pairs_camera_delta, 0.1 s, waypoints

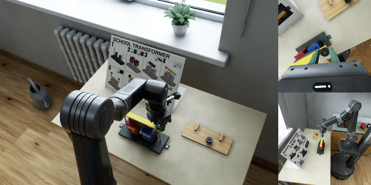R 85 139 1104, 10 64 77, 55 61 -57, 36. Base. Camera 1110, -10 -63 -77

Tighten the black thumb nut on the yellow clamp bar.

position x=-1 y=+0 z=+0 rotation rx=-4.9 ry=-31.6 rz=-38.3 | base forward=+0 left=+0 turn_left=+0.0
